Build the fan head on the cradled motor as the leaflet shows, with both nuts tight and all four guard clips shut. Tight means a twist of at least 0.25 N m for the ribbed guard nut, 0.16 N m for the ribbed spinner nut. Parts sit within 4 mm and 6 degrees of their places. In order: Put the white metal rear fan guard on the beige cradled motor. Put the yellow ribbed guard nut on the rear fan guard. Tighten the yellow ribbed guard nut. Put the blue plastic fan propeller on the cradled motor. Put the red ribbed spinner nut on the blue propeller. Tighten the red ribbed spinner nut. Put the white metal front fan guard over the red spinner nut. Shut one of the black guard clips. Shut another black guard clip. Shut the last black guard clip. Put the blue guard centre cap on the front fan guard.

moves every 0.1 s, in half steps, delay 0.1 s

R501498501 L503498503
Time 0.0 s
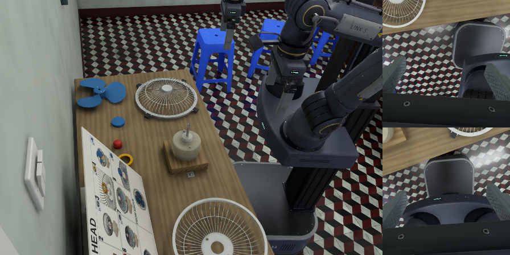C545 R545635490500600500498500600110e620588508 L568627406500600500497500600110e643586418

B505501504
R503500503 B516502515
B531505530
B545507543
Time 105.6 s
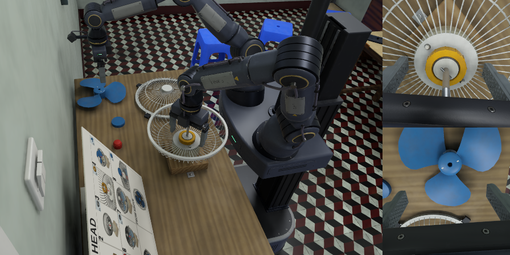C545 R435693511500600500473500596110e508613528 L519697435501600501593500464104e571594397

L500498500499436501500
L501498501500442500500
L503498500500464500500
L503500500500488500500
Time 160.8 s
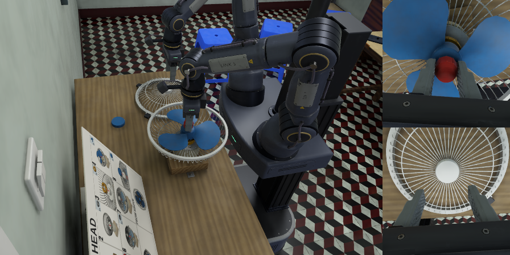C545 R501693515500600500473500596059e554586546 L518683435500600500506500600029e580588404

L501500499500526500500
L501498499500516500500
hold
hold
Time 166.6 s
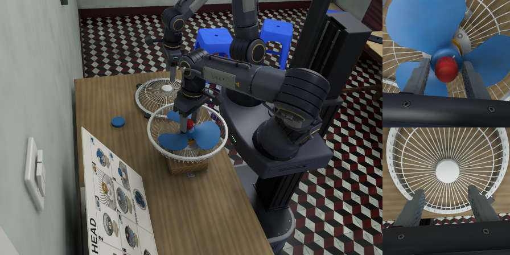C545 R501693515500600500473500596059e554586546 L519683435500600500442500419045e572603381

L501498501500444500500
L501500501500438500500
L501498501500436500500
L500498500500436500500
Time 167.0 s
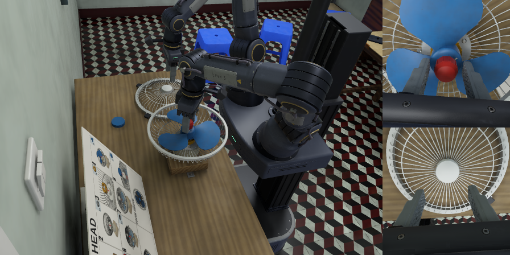C545 R501693515500600500473500596059e554586546 L519683435500600500477500403045e573600384

L501498499499434501500
L503500500500436500500
L504500501500436500500
L501498501500436500500
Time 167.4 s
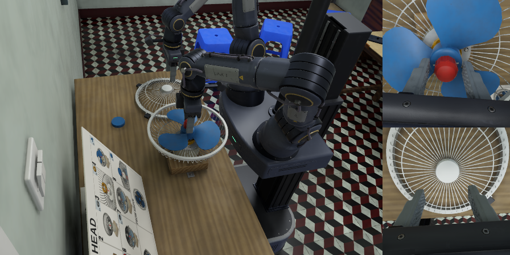C545 R501693515500600500473500596059e554586546 L519683435501600500529500404045e574597387

L501498501500436500500
L500498500500436500500
L503500500500436500500
L503498500499434501500
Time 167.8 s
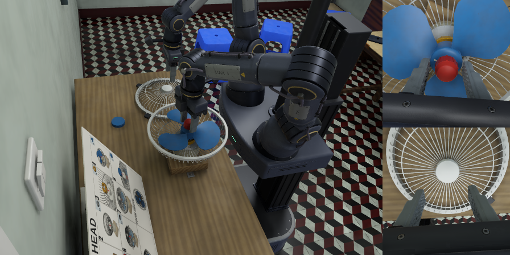C545 R501693515500600500473500596059e554586546 L518683435501600500564500424045e576595390

L503498500500436500500
L501498501500436500500
L501500501500436500500
L503498500500436500500
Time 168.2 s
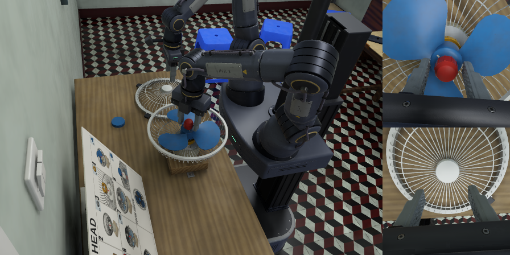C545 R501693515500600500473500596059e554586546 L518683435500600500592500461045e577593393

L503498500500436500500
L503498500500436500500
L501500501500436500500
L501500501500436500500
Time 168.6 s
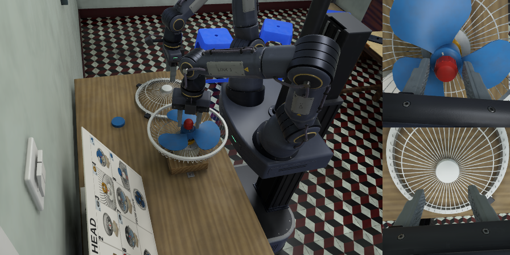C545 R501693515500600500473500596059e554586546 L518683435500600500600500507045e578592395

L500500500500436500500
L501498499500438500500
L503498500500436500500
L503498500500436500500
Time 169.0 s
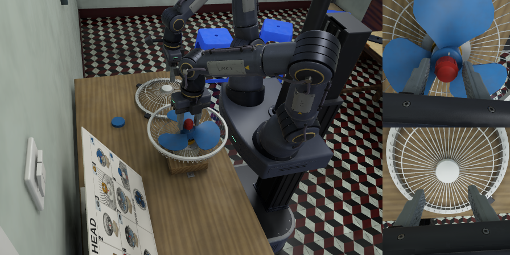C545 R501693515500600500473500596059e554586546 L518683435500600501586500550045e578591397

L503498500500436500500
L501498499500450500500
L503500500500474500500
hold
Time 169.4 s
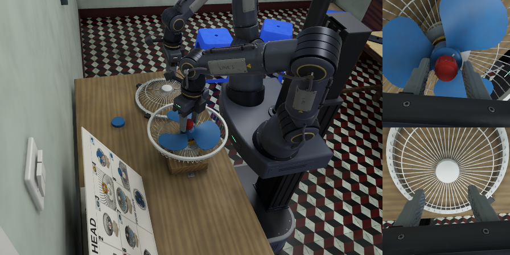C545 R501693515500600500473500596059e554586546 L518683435500600501563500577045e579590399

hold
L500498500500500500500
hold
hold
hold
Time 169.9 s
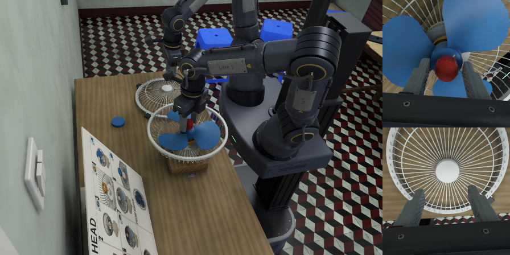C545 R501693515500600500473500596059e554586546 L518683435500600501563499577045e579590399

L501500501500500500496
hold
hold
L503498500
L503498500500500500496
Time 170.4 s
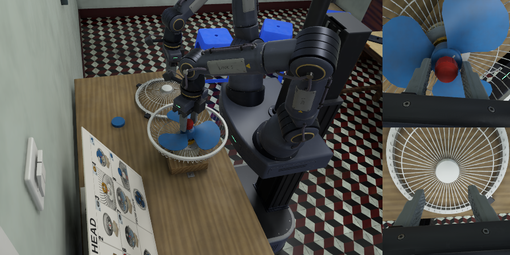C545 R501693515500600500473500596059e554586546 L518683435500600501563499578041e579590399

hold
L503500500500500500496
hold
L501498499499500501496
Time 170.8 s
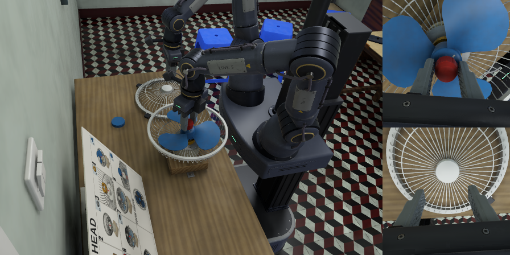C545 R501693515500600500473500596059e554586546 L518683435500600501563499578033e579590399

hold
L501498501500500500496
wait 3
L501498501501500501506
hold
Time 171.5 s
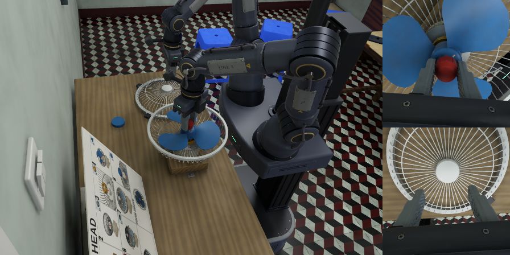C545 R501693515500600500473500596059e554586546 L518683435500600500563500578029e579590399

hold
hold
L501498501500500500500
hold
L501498499
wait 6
L503498500
hold
hold
L503498500500514500500
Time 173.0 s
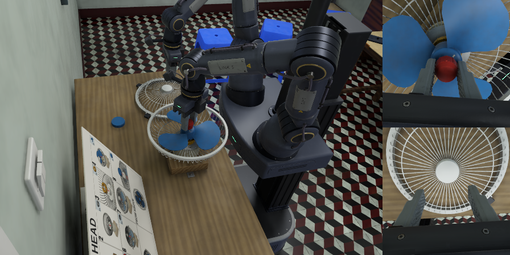C545 R501693515500600500473500596059e554586546 L518683435500600500564500577029e579590399

L503498500500540500500
L503498500500564500500
L503498500500572500500
L503498500500572500500
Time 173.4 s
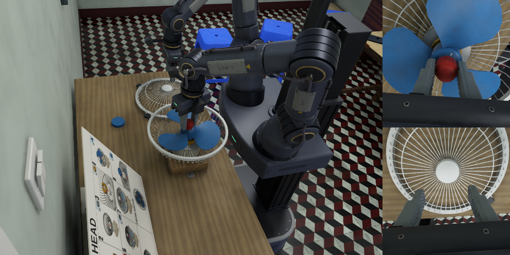C545 R501693515500600500473500596059e554586546 L518683435500600500591500542029e579591397

L503498500500570500500
L503498500500572500500
L503498500500572500500
L503498500500574500500
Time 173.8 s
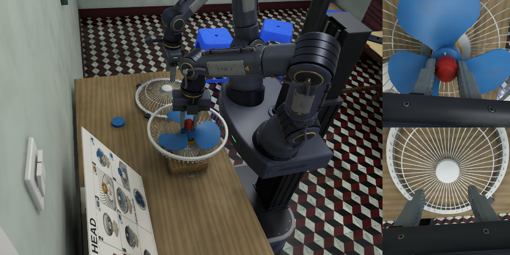C545 R501693515500600500473500596059e554586546 L518683435500600500600500498029e578592395

L503498500500572500500
L503498500500572500500
L503498500500572500500
L503498500500558500500
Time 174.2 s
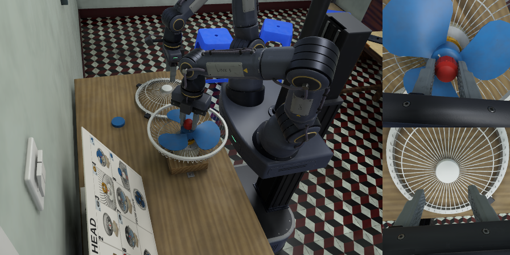C545 R501693515500600500473500596059e555586546 L518684435500600500586500449029e577593393

L503498500500532500500
hold
hold
L503498500500500500516e503496508
